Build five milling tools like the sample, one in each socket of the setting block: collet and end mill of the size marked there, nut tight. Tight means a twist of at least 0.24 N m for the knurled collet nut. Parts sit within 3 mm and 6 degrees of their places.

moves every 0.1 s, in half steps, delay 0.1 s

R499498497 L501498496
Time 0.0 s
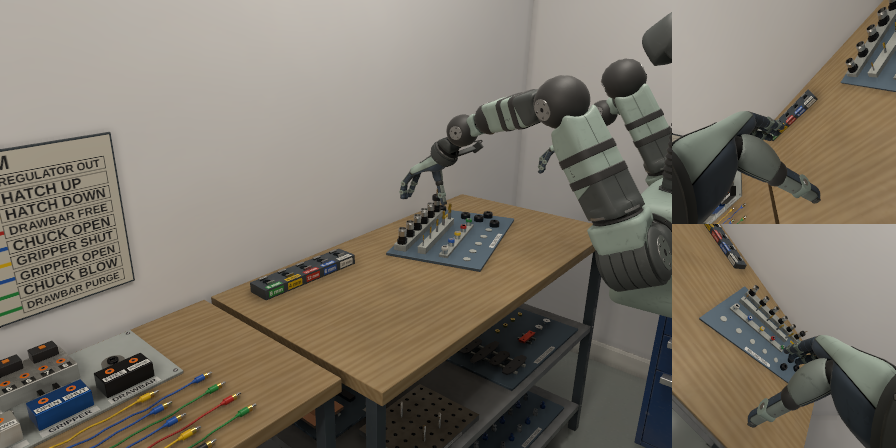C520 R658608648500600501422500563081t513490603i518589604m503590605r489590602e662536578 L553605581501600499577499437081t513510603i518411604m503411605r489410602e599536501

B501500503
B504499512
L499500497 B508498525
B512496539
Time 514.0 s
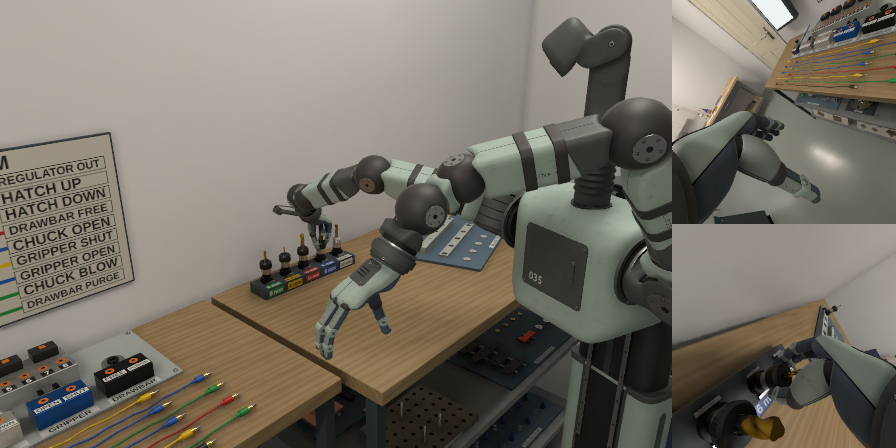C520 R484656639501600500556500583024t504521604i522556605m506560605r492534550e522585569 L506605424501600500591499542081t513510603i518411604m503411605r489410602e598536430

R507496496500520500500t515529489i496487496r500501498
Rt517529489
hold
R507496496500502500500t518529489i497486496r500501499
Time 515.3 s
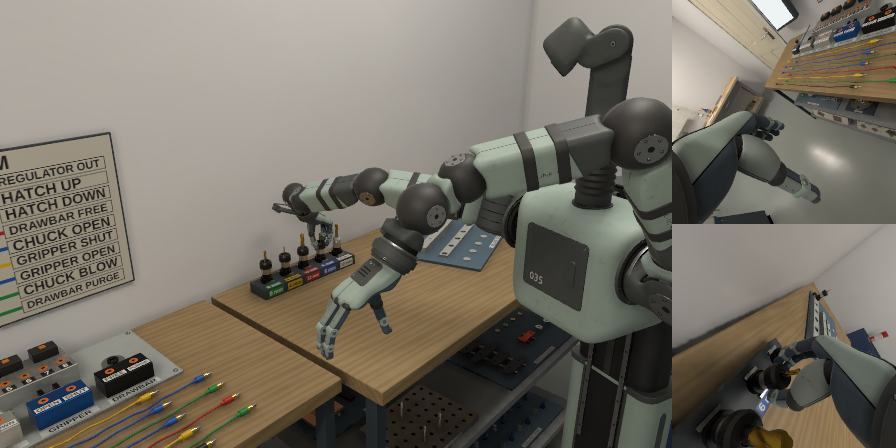C520 R484656638501600500567499575030t505518604i521559605m506562605r491535548e522593571 L506605424501600500591499542081t513510603i518411604m503411605r489410602e598536430

Rt506492501i499508500m500507500r500499505
Rt506495501i499505500m500504500
Rm500501500r500500505
Rt502501500m500498500r500500503
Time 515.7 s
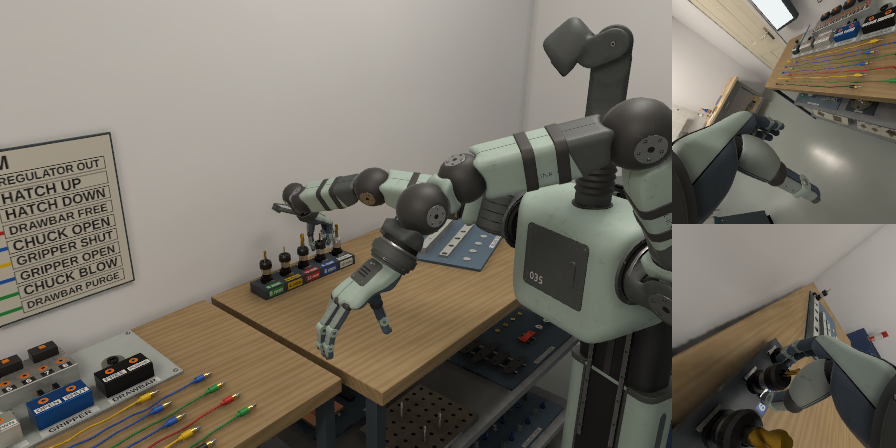C520 R484656638501600500567500575044t510511605i521566605m506568605r492534552e522593571 L506605424501600500591499542081t513510603i518411604m503411605r489410602e598536430

Rt502501500r500500502
Rr500500501
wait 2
R505480497
R505458497
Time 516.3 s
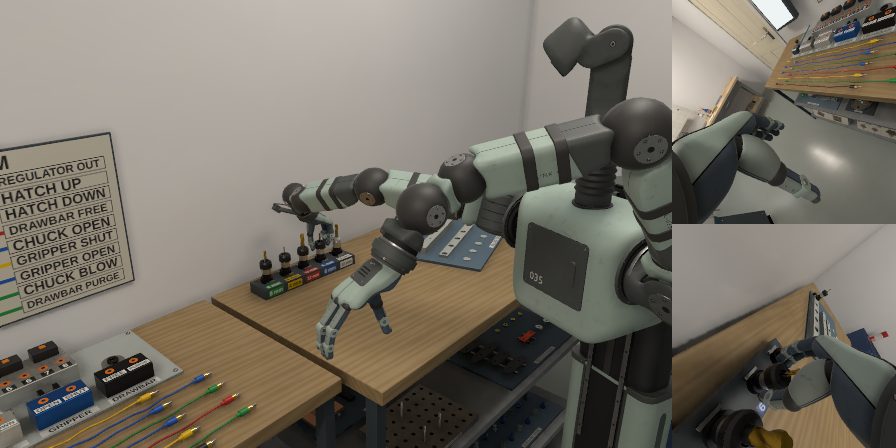C520 R484656638501600500566500575042t512512605i520566605m506566605r492534555e522593571 L506605424501600500591499542081t513510603i518411604m503411605r489410602e598536430

R505436497500494500500
R505428497500482500500
R504440496500462500500
R506460495500440500500
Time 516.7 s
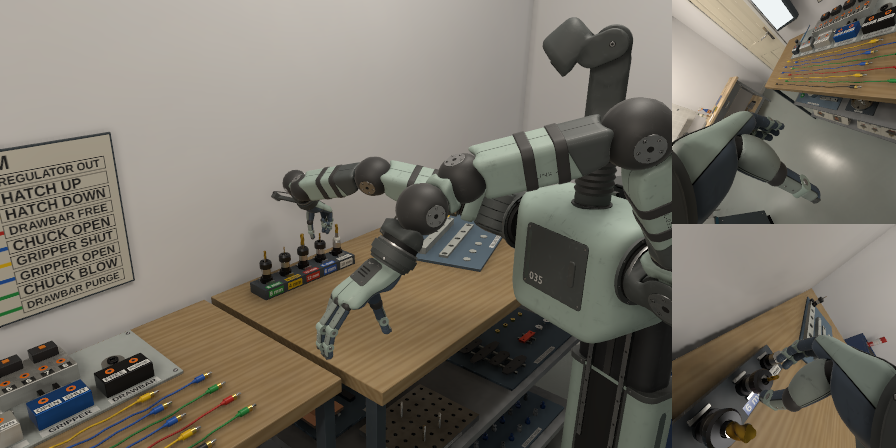C520 R484645638501600500562500578042t513512605i520566605m506566605r492534555e522584569 L506605424501600500591499542081t513510603i518411604m503411605r489410602e598536430

R508474494500420500500
R509480496501408502500
R508482494499404503500e559412506
R508484494499404503500
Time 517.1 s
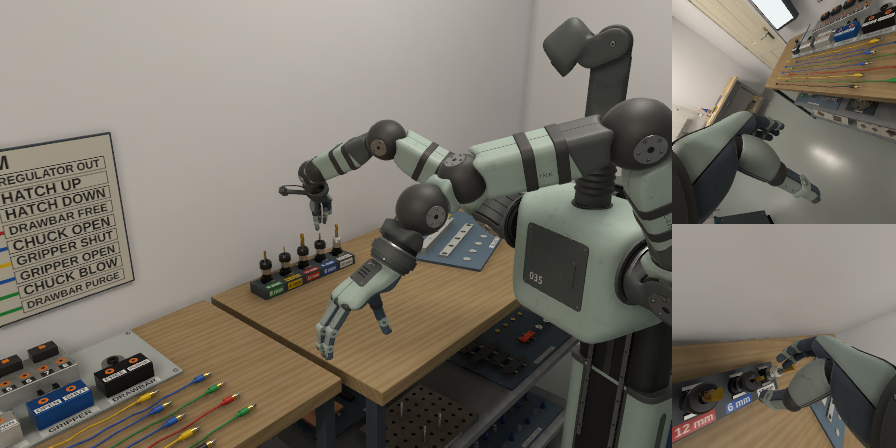C520 R485639638501600500505500600042t513512605i520566605m506566605r492534555e534558568 L506605424501600501591499542081t513510603i518411604m503411605r489410602e598536430

R508484494501410502500
R506486495501420502500
R504488496500438500500
R504492498500460500500e517494516
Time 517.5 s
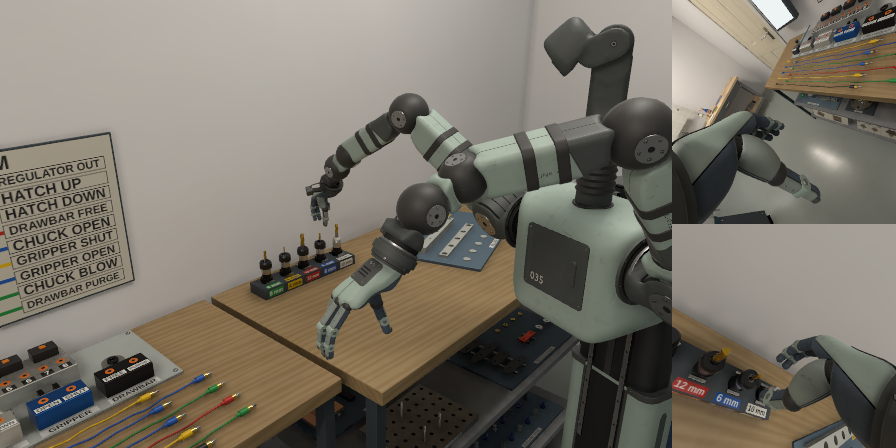C520 R486636637500600501451499587042t513512605i520566605m506566605r492534555e543550572 L506605424501600501591499542081t513510603i518411604m503411605r489410602e598536431

R504494498498480501500e503500505
hold
hold
hold
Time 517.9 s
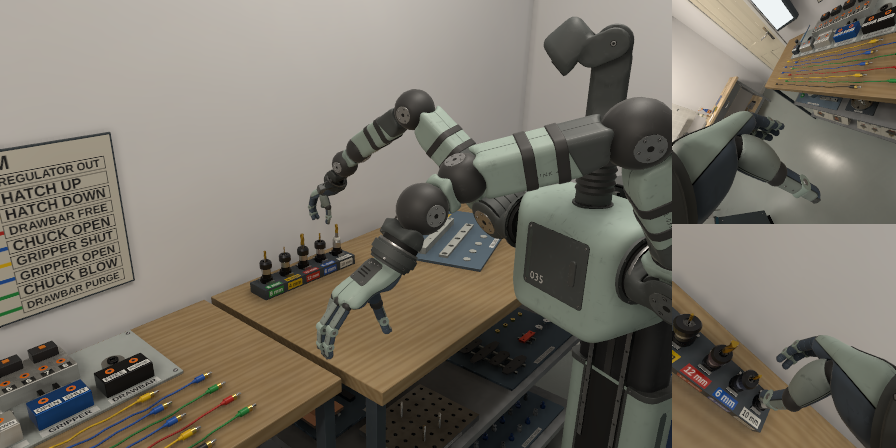C520 R486635637500600500436500576042t513512605i520566605m506566605r492534555e545549573 L506605424501600500591499542081t513510603i518411604m503411605r489410602e598536430

hold
hold
R503498501
R503500501
hold
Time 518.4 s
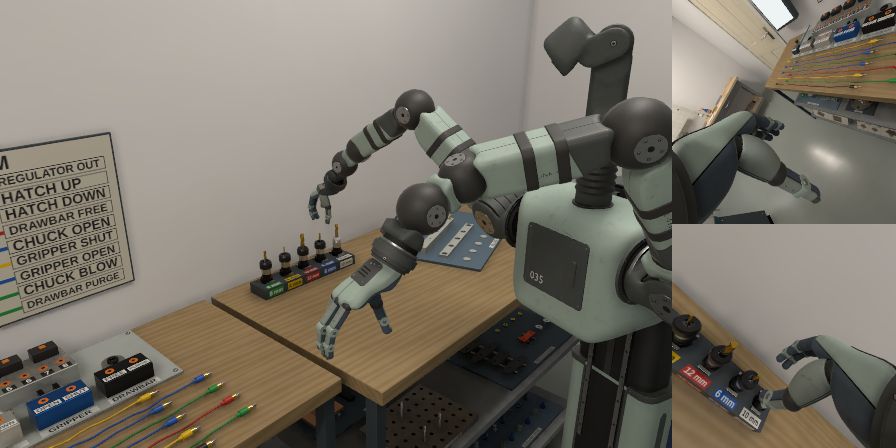C520 R486635637500600500436500577042t513512605i520566605m506566605r492534555e545549573 L506605424501600500591499542081t513510603i518411604m503411605r489410602e598536430

hold
hold
B498499499
B491495494
B481489488
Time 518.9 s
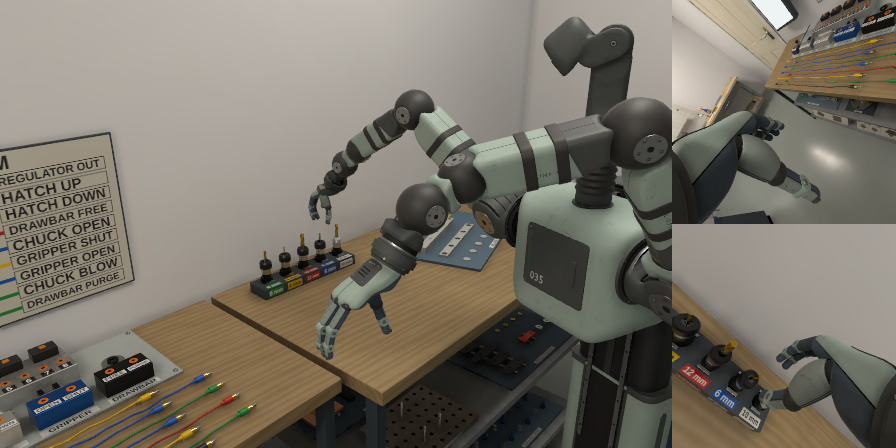C520 R487635637500600500436500577042t513512605i520566605m506566605r492534555e545549574 L506605424501600501591499542081t513510603i518411604m503411605r489410602e598536431

B470484482
B460479476
B452475471
B446472467
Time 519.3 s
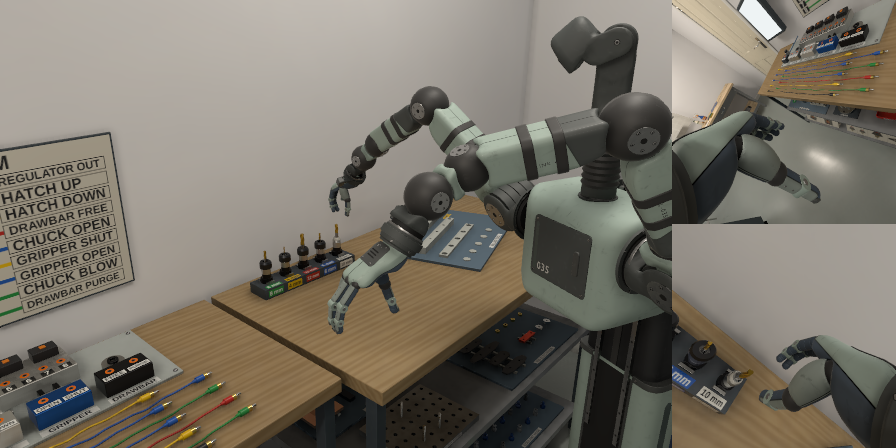C520 R504635657500600500441500580042t513512605i520566605m506566605r492534555e557549588 L511605444501600501593499536081t513510603i518411604m503411605r489410602e603535442

B442470464
B440469462
B440468462
B440469463
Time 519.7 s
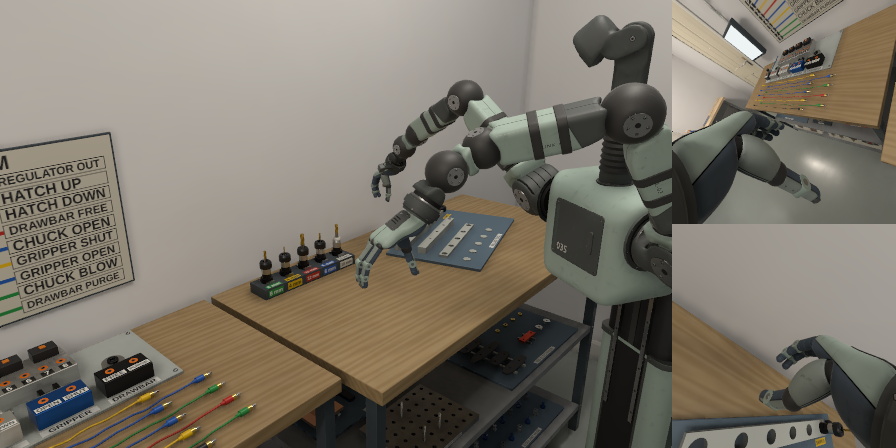C520 R538635691500600500449500586042t513512605i520566605m506566605r492534555e583549616 L523605478501600500596499527081t513510603i518411604m503411605r489410602e614536466

B442470465
B447473468
B454476472
B464481477
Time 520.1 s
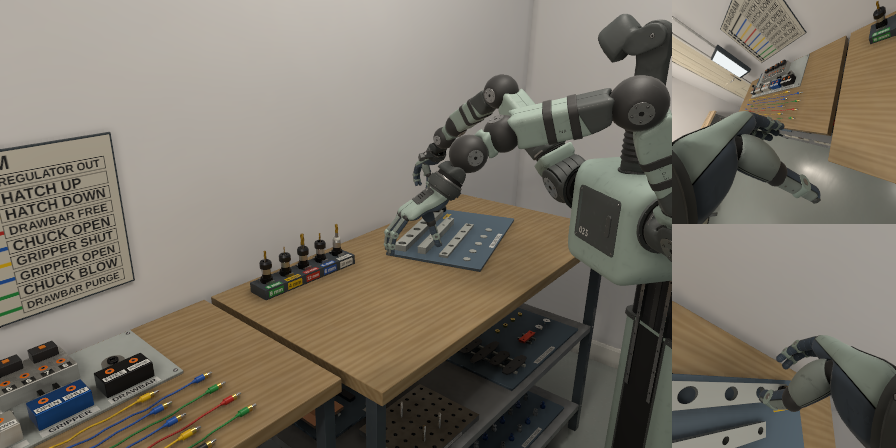C520 R575635720500600500458500591042t513512605i520566605m506566605r492534555e612549641 L539604509501600500599499517081t513510603i518411604m503411605r489410602e627536489

B472485482
B482490488
hold
hold
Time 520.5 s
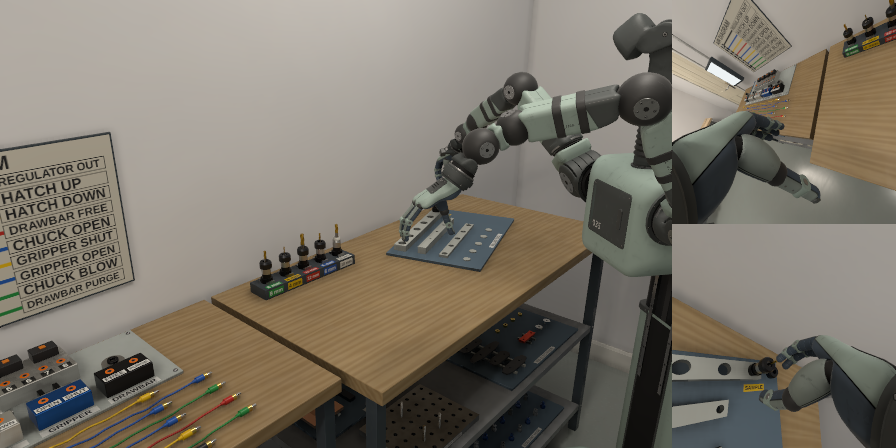C520 R592635731500600500462500593042t513512605i520566605m506566605r492534555e627549652 L546604522501600500599499512081t513510603i518411604m503411605r489410602e634536500

hold
hold
hold
R508498503500500500500
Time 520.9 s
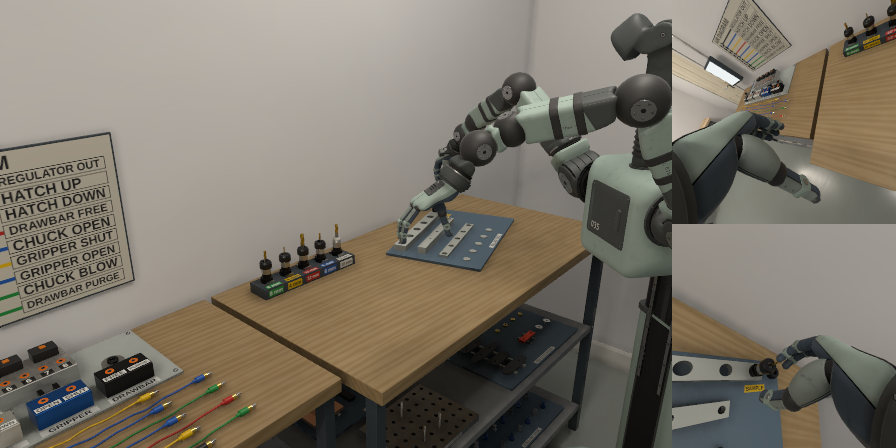C520 R590635730500600501462500593042t513512605i520566605m506566605r492534555e628549653 L545605521502600500599498512081t513510603i518411604m503411605r489410602e634536500

hold
hold
hold
hold
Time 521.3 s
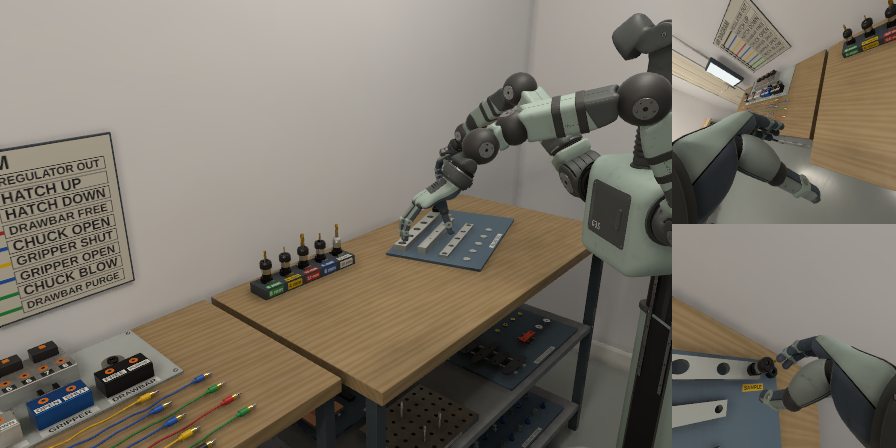C520 R591635731500600500462500593042t513512605i520566605m506566605r492534555e628549653 L545605522501600500599499512081t513510603i518411604m503411605r489410602e635536500

hold
R508500517t500499500i499501500m500501500
R511502540
R515506567i500501500
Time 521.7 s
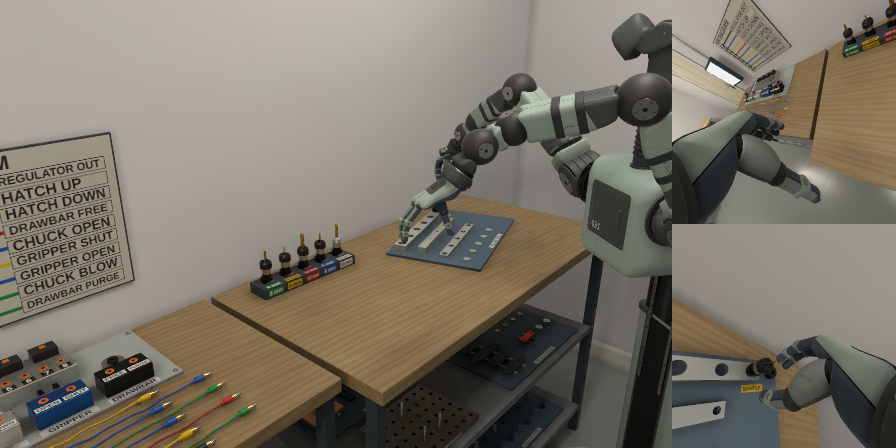C520 R592635733500600501462500593043t512512605i520567605m506567605r492534555e628550653 L545605522501600500599499512081t513510603i518411604m503411605r489410602e635536500

R516510585
R519520588
R517532581
R512554558
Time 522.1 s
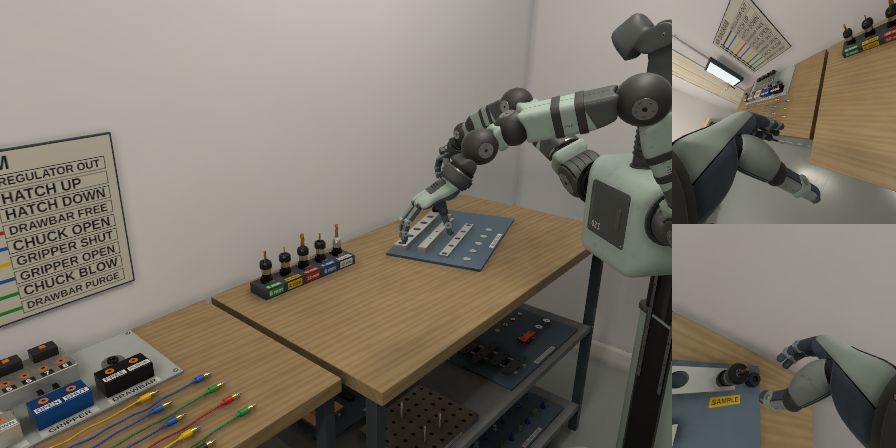C520 R595639750501600500462500593044t512511605i520567605m506567605r492534555e630561664 L545605522501600500599499512081t513510603i518411604m503411605r489410602e635536500

R509576538
R505586523
R505582514
R506562509
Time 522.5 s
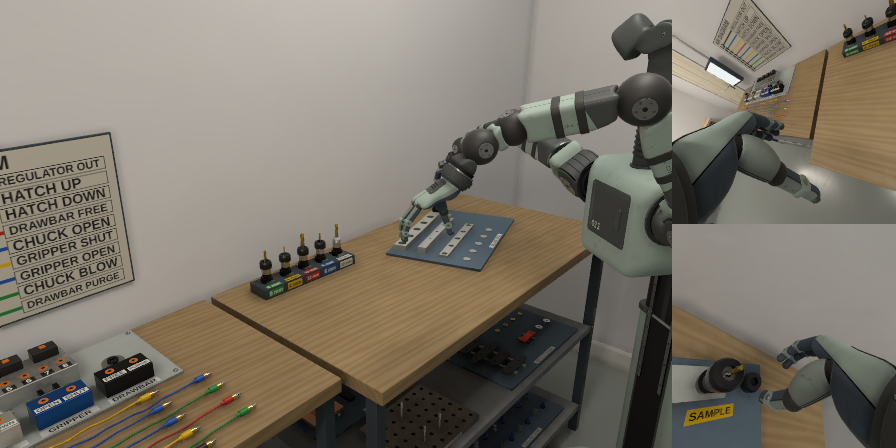C520 R596655759501600500462500593044t512511605i520567605m506567605r492534555e631578673 L545605522501600500599499512081t513510603i518411604m503411605r489410602e635536500

R506540503
R504516499
hold
hold
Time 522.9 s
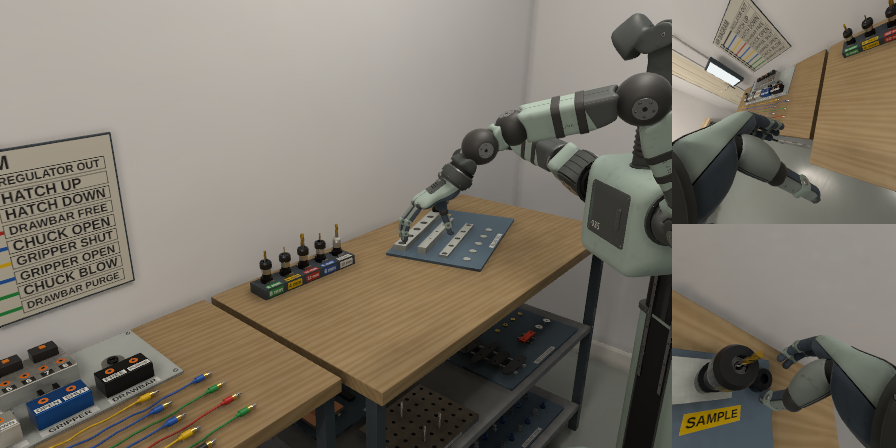C520 R596663760501600501462500593044t512511605i520567605m506567605r492534555e632586675 L545605522501600500599499512081t513510603i518411604m503411605r489410602e635536500

hold
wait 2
R501498496
hold
R503496494
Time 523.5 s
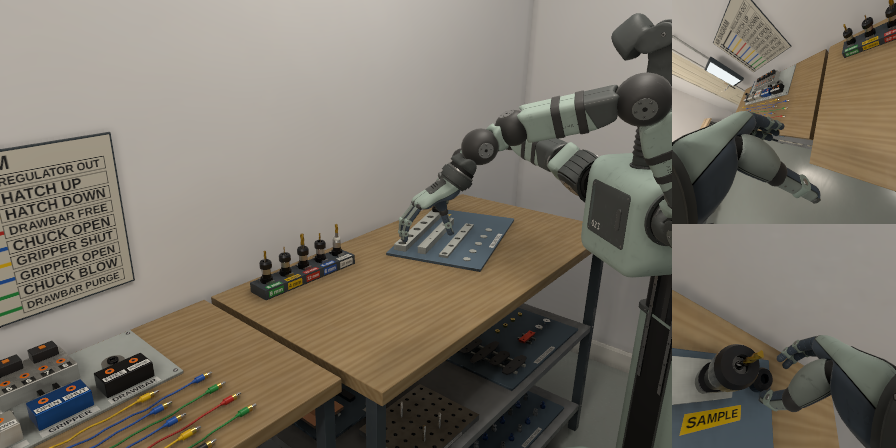C520 R596663760501600500462500593044t512511605i520567605m506567605r492534555e632586675 L545605522501600500599499512081t513510603i518411604m503411605r489410602e635536500

hold
hold
hold
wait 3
R501516499
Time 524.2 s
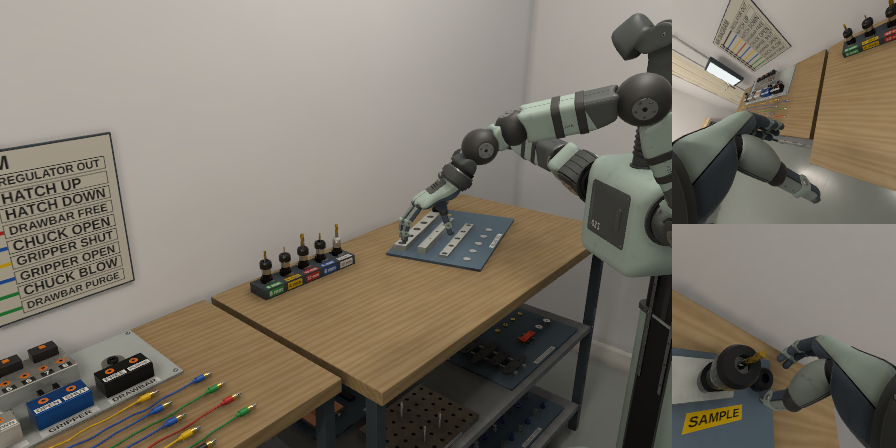C520 R596663759501600501462500593044t512511605i520567605m506567605r492534555e631586675 L545605522501600500599499512081t513510603i518411604m503411605r489410602e635536500

R500536500
R501542501
R503534500
R503518497
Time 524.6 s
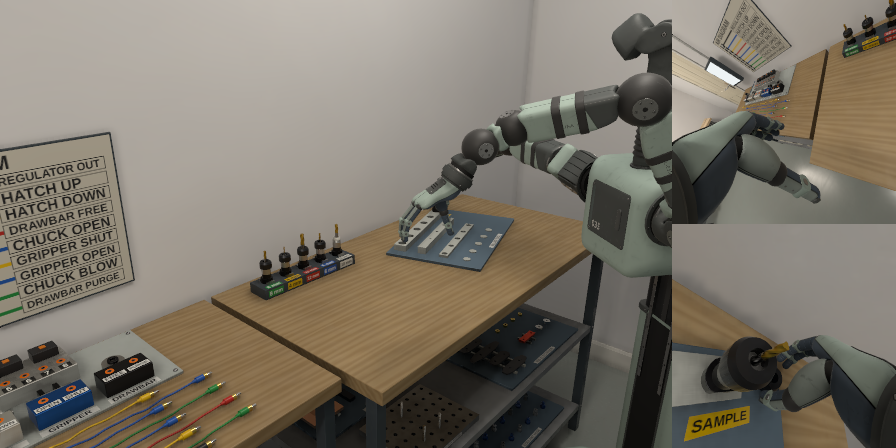C520 R596670760501600500462500593044t512511605i520567605m506567605r492534555e631593676 L545605522501600500599499512081t513510603i518411604m503411605r489410602e635536500

hold
hold
Rt500502500i500498500m500498500
Rt500505500i500495500m500495500
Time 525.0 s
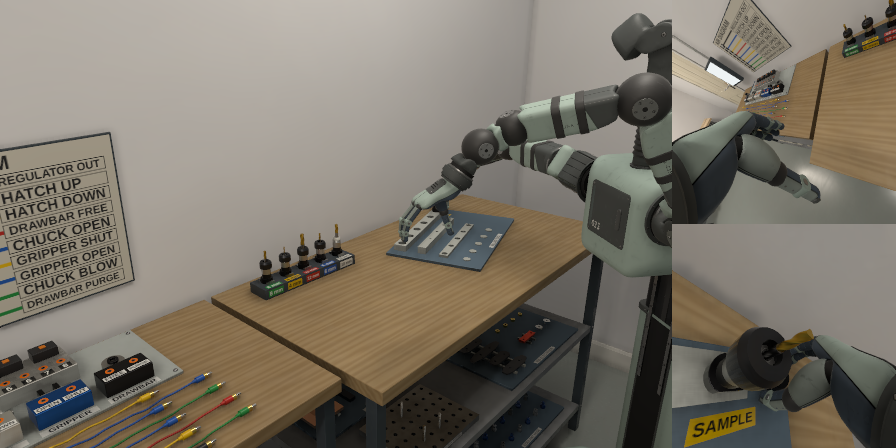C520 R596671760501600501462500593043t512511605i520567605m506567605r492534555e632594676 L545605522501600500599499512081t513510603i518411604m503411605r489410602e635536500

Rt500505500i500495500m500495500
Rt500505500i500495500m500495500
Rt500500499i500498500m500498500
Rt501509498i499496499m500496498
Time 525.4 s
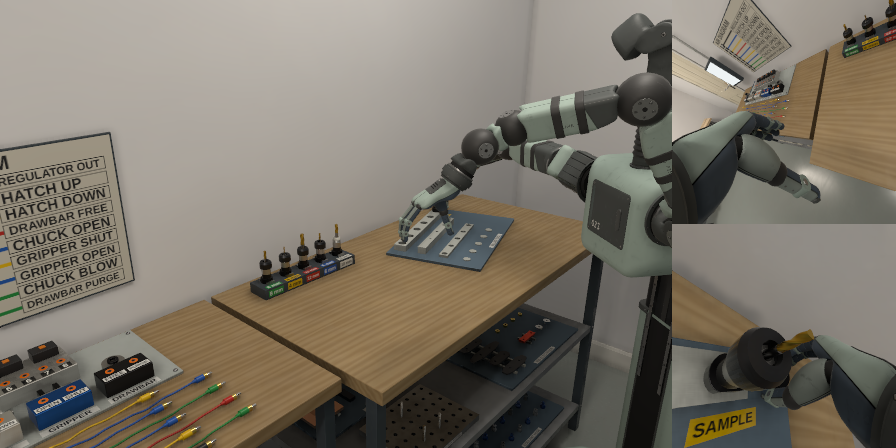C520 R596671760501600501462500593033t513516605i520562605m506562605r492534555e632594676 L545605522501600500599499512081t513510603i518411604m503411605r489410602e635536500

Rt502522494i499489497m499489496r500500498
Rt503533488i498483495m499484494
Rt503534486i498482495m499483494r500500498
Rt503532487r500500498
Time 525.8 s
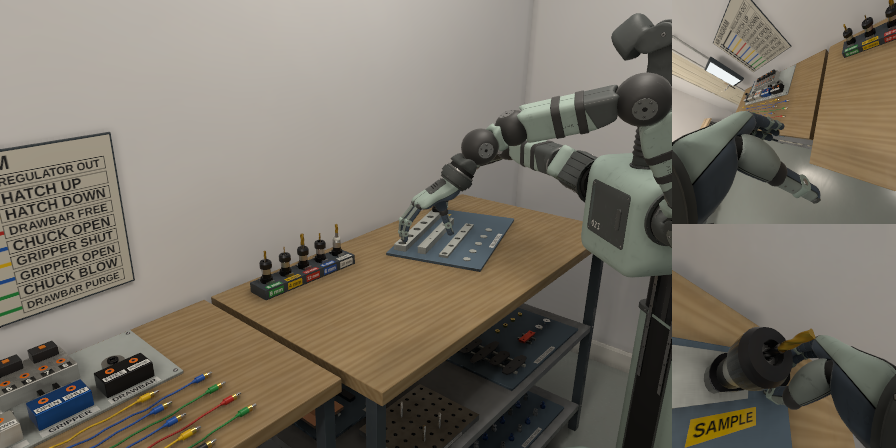C520 R596671760501600501462500593026t513520604i520559605m505558604r492534553e632594676 L545605522501600500599499512081t513510603i518411604m503411605r489410602e635536500

Rt503529489i498484496m500486495r500500498
Rt502524492i499487497m500489496r500500498
Rt501517495i499491498m500492498r500500498
Rt501512497i499494498m500495498r500500498
Rt500508498i499495499m500496499r500500498
Rt500506499i500497499m500497499r500501498
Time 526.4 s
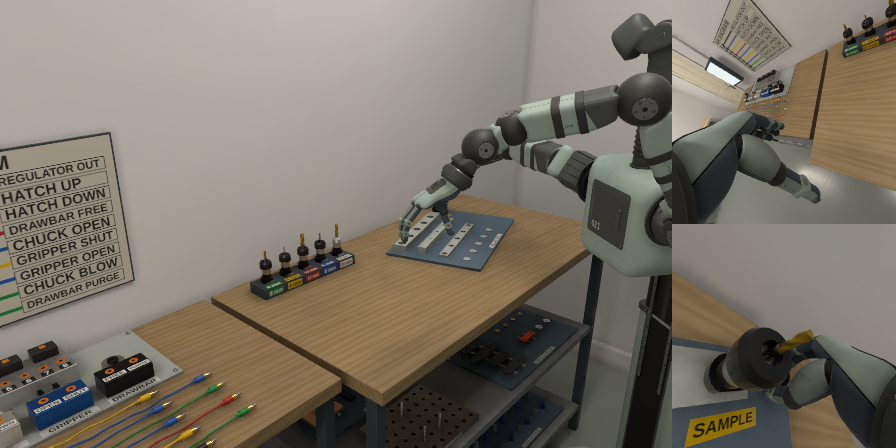C520 R596671760501600501462500593027t513520604i520560605m505559605r492534550e632594676 L545605522501600500599499512081t513510603i518411604m503411605r489410602e635536500

R504496496t500505499
Rt500510498i500494499m500495499
Rt501516496i499492498m500493498r500501499
Rt501519495i499490498m500491497
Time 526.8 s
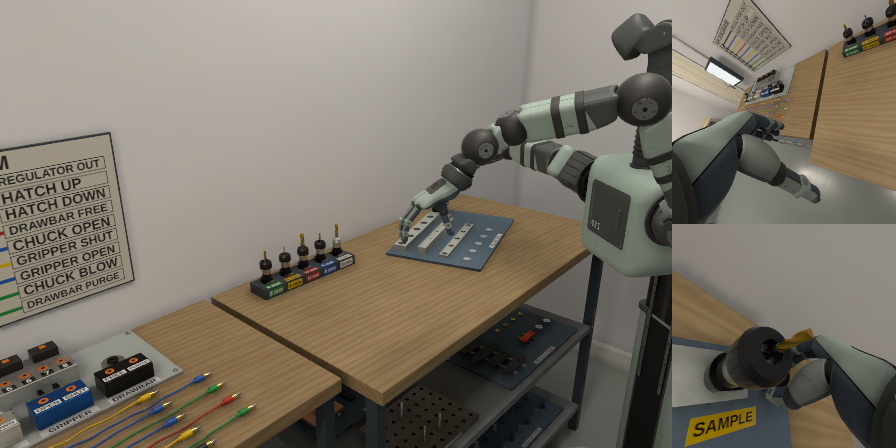C520 R596671760501600501462500593028t512519604i520559605m505559605r492535548e632594676 L545605522501600500599499512081t513510603i518411604m503411605r489410602e635536500

Ri499491498m500492497r500501499
R503486494t502518495
R503466494t502516496m500492498
R499436493500496500500t502515496i499492498m500493498
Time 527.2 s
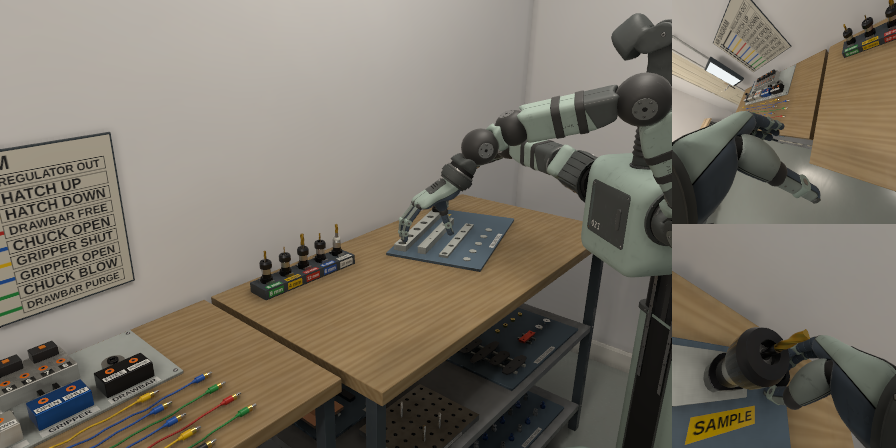C520 R596670760501600500462500593027t512519604i520559605m505559605r491536547e632593676 L545605522501600500599499512081t513510603i518411604m503411605r489410602e635536500

R500406489500492500500t501514497
R499384482500484500500t501513497i499493499m500494498
R496378476500476500500
R491394465500462500500t501512498i499494499m500495499
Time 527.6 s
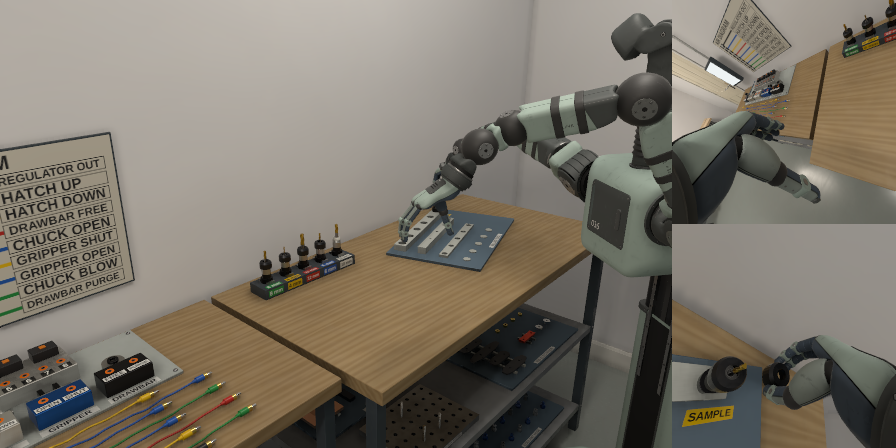C520 R595651758500600501455500589027t512519604i520559605m505559605r491536547e632579674 L545605522501600500599499512081t513510603i518411604m503411605r489410602e635536500

R485422450500444500500t501511498
R478456435499426501500t501510498i499495499m500496499e520476495
R469476422499410501500t501509498e511504506
R466486413499402501500t501508499i499496499m500497499e511526514
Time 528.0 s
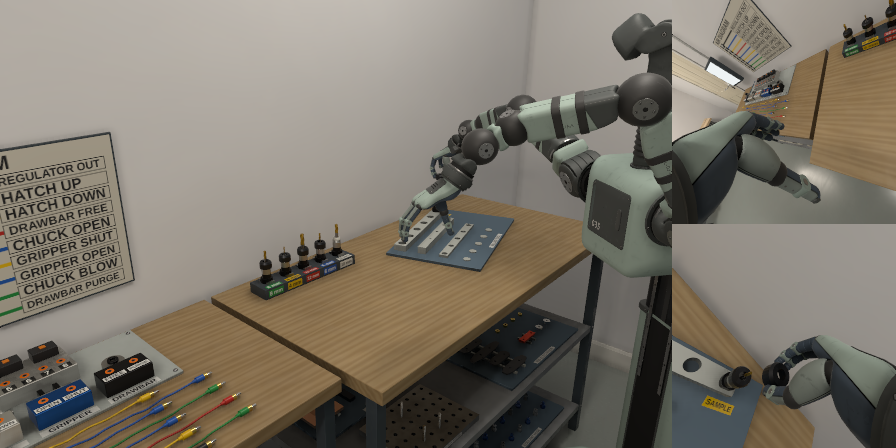C520 R589636745500600501416500554028t512519604i520559605m505559605r491536547e637568671 L545605522501600500599499512081t513510603i518411604m503411605r489410602e635536500

R464490409499398501500t501507499
R466490410499402501500
R469490416499408501500r500500501
R478492432500424500500
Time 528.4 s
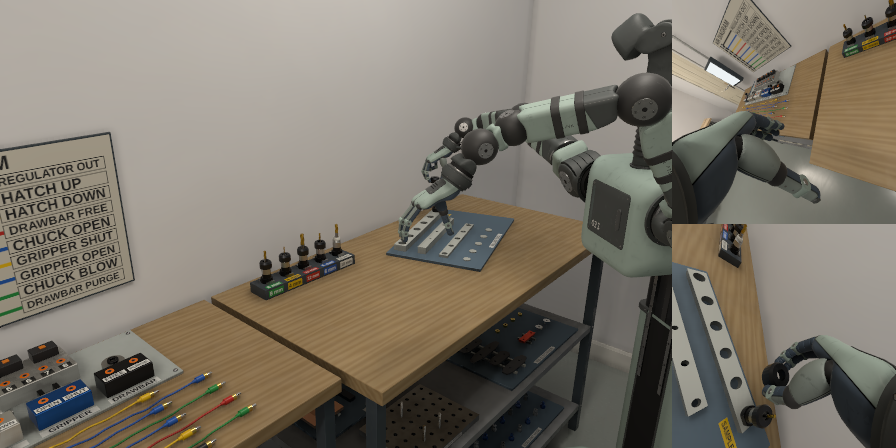C520 R583635729500600500400500495028t513518605i520559605m505559605r491536547e639574675 L545605522501600500599499512081t513510603i518411604m503411605r489410602e635536500

R487494452501444501500
R492494469500468503500
R499496484499486501500
R504496493
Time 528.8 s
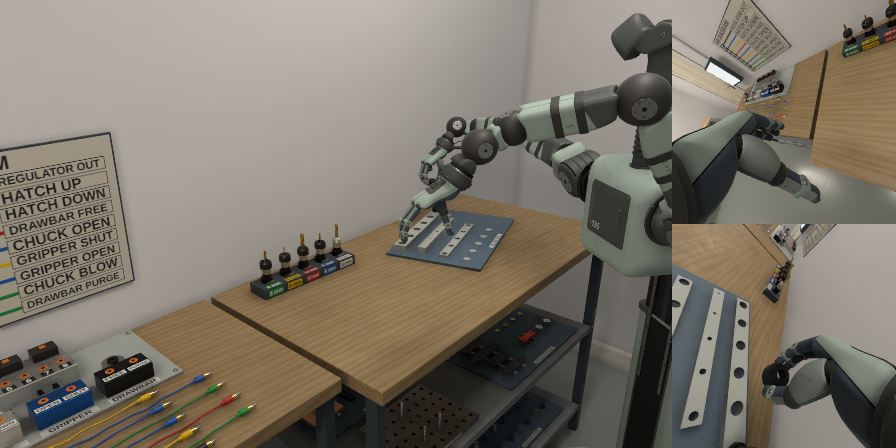C520 R579634721499600501408500462028t513518605i520559605m505559605r491536548e640583677 L545605522501600500599499512081t513510603i518411604m503411605r489410602e635536500

hold
hold
B502501501
B509506505
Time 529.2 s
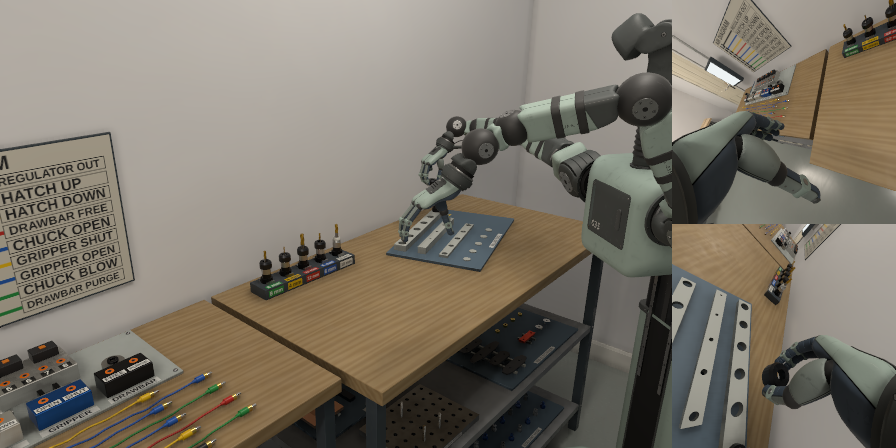C520 R579634720499600500408500461028t513518605i520559605m505559605r491536548e640583677 L545605522501600500599499512081t513510603i518411604m503411605r489410602e635536500

B520513511
B531520516
B540526521
B546530525
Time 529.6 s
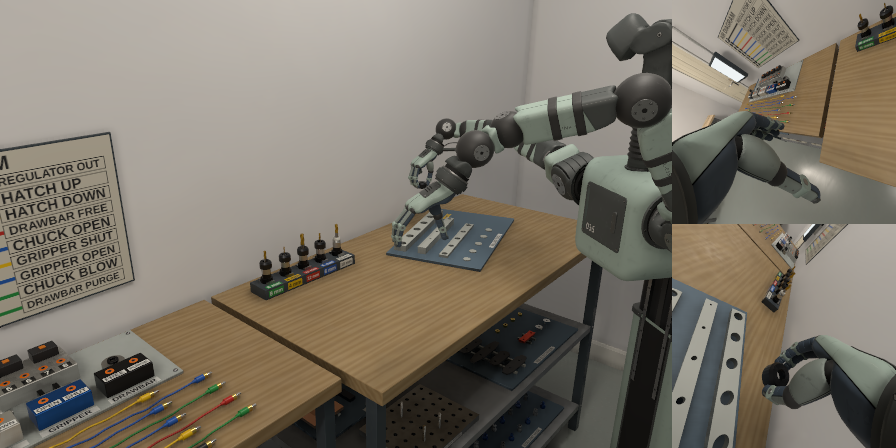C520 R566634710499600500409499458028t513518605i520559605m505559605r491536548e630583671 L539604511501600500599499516081t513510603i518411604m503411605r489410602e629536493

B551534528
B555536530
B555536530
B552534529
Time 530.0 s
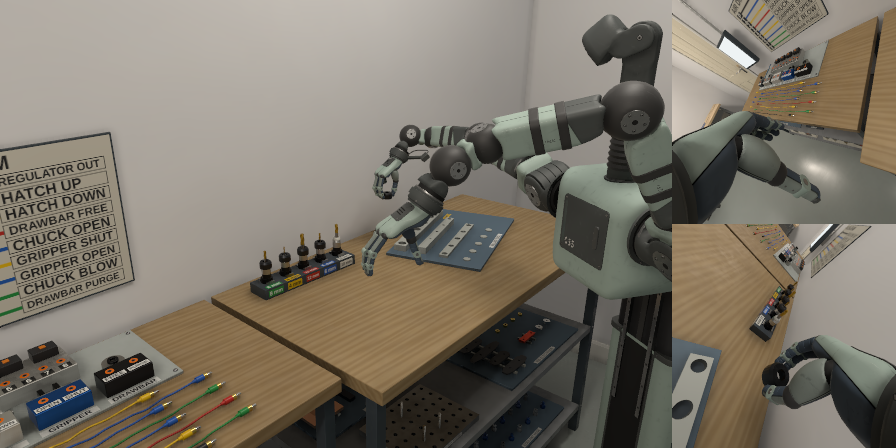C520 R534634682500600500413500450028t513518605i520559605m505559605r491536548e602583650 L523605481501600500597499524081t513510603i518411604m503411605r489410602e616536472

B549533527
B544529524
B536523519
B526517514
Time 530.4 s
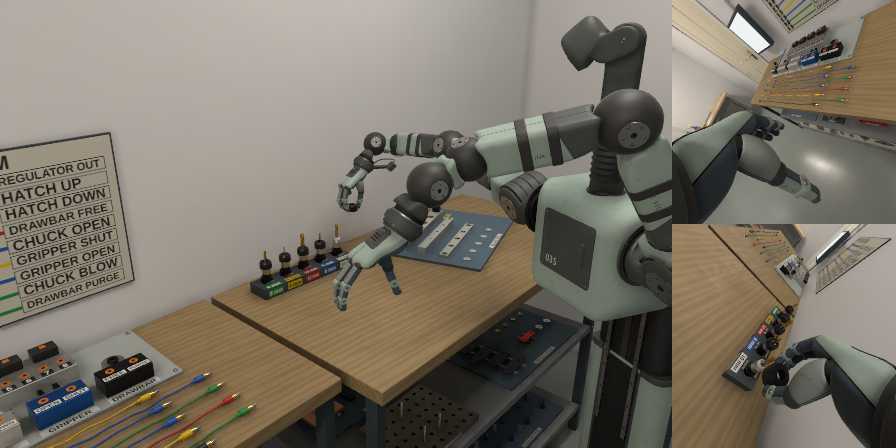C520 R507634654500600500417500444028t513518605i520559605m505559605r491536548e577583627 L511605453501600501595499531081t513510603i518411604m503411605r489410602e605536451

B516510508
hold
hold
hold
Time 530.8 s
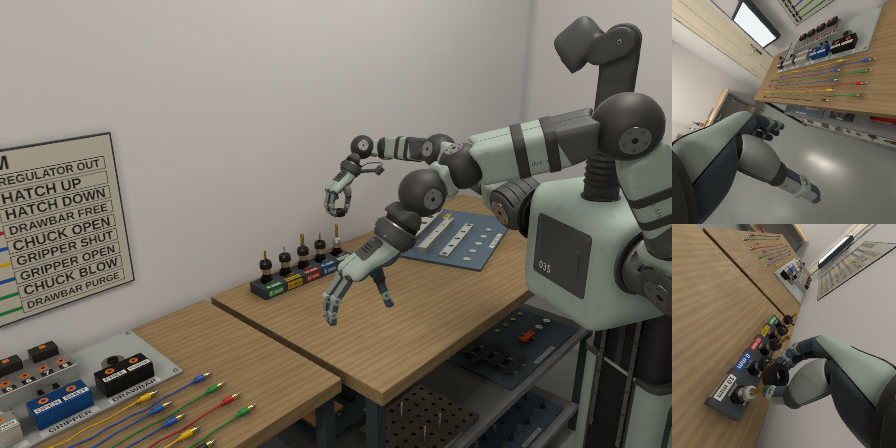C520 R500634646500600500418500442028t513518605i520559605m505559605r491536548e568584618 L508605445501600501594499533081t513510603i518411604m503411605r489410602e601536443

hold
hold
hold
hold
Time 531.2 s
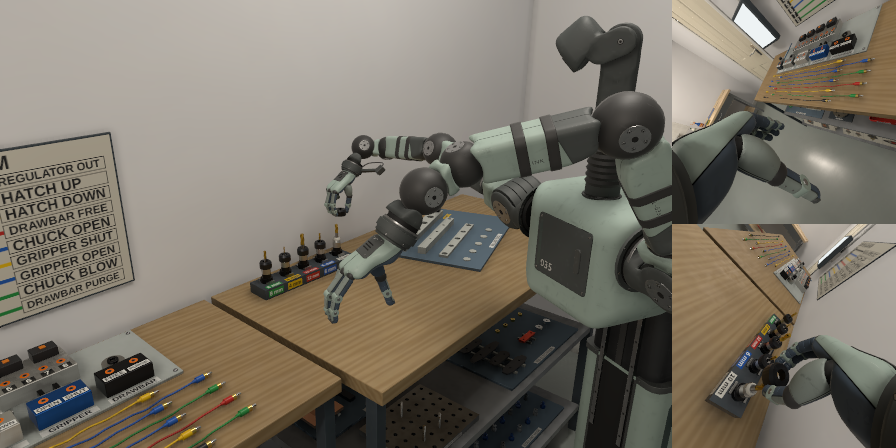C520 R500634647500600500418500442028t513518605i520559605m505559605r491536548e568583618 L508605445501600501594499533081t513510603i518411604m503411605r489410602e600536443

hold
hold
hold
R490506504500506500500t500508498i500497499
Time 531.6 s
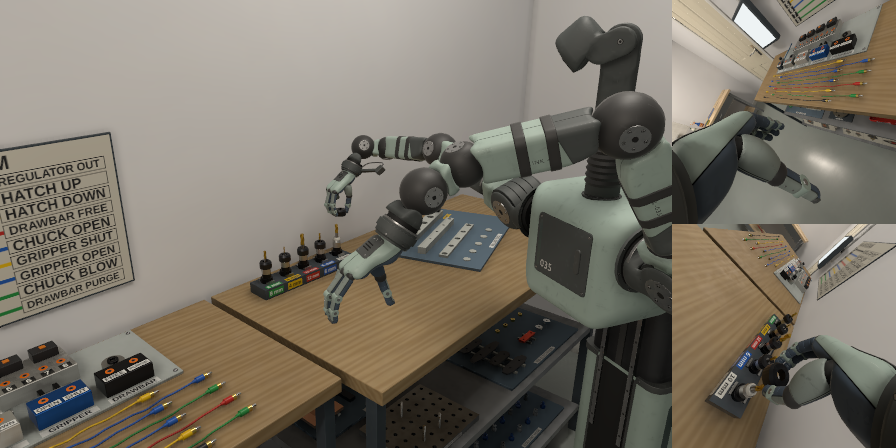C520 R500634647499600500418500442028t513518605i520559605m505559605r491536548e568583618 L509605446501600500594499533081t513510603i518411604m503411605r489410602e601536443

R478514509500510500500
R482522509500508500500
R492524505t500511498i499494500m500495499
R501516502501502502500t500515497i499492499m500493498r500500499
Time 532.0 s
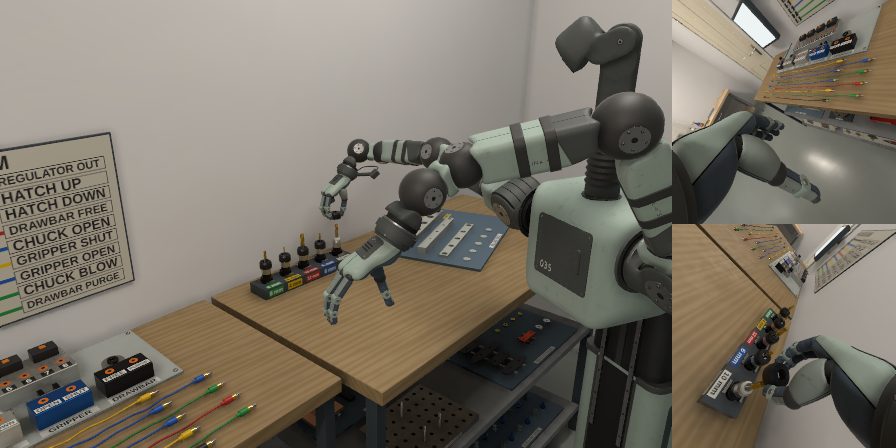C520 R496638649500600500416500446028t512519604i520560605m505559605r491536548e567586618 L508605446501600500594499533081t513510603i518411604m503411605r489410602e601536443

Rt501516496
Rt501513497i499493498m500494498
Rt501509498i499495499m500495499
Rt501505499i499497499m500497499
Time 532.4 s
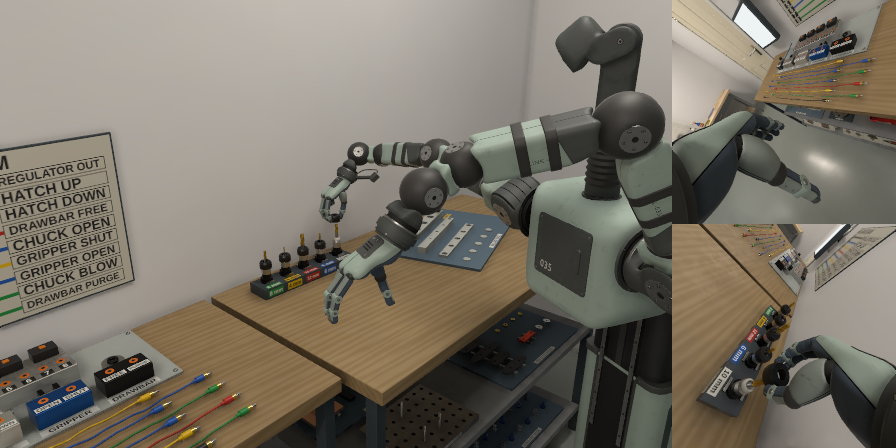C520 R496639649499600500415499447027t512519604i520559605m505559605r491536547e566587618 L509605446501600500594499533081t513510603i518411604m503411605r489410602e601536443

Rt501504499m500498499r500500501
Ri500498499r500499502
Rt501507499i500496499m500497499
Rt501511498i499495499m500495499
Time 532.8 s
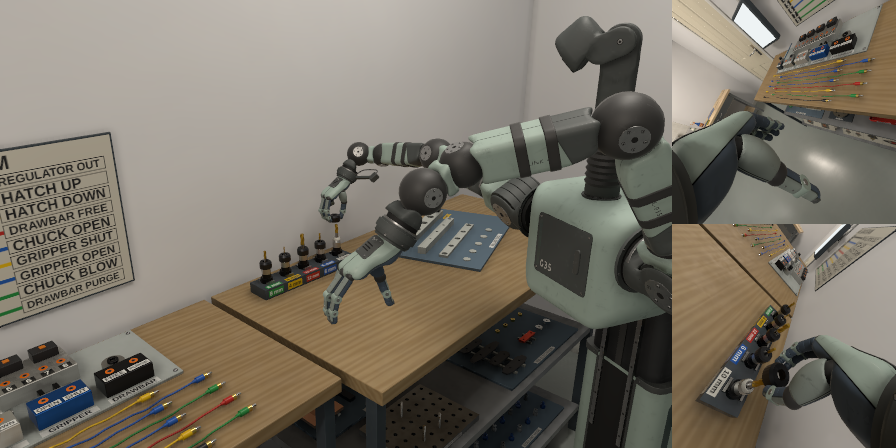C520 R496639649499600500415499447029t512518604i520560605m505559605r492536548e566587618 L509605446501600500594499533081t513510603i518411604m503411605r489410602e601536443

Rt501517496i499492499m500492498r500500499
Rr500501499
R505498497t501514496
R508508497t501512497i499494498m500494498r500501499
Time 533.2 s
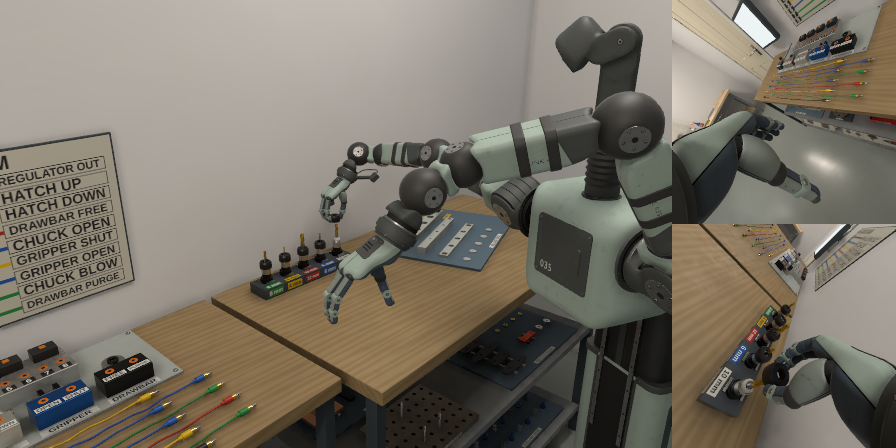C520 R496639649499600500415499447027t512520604i520559606m506559605r491536548e566587618 L509605446501600500594499533081t513510603i518411604m503411605r489410602e601536443

R511518498t501509499i499495499m500496499
R511524498t501507499i499496499m500497499
R506524499
R505518497t501506499i500497500r500499500
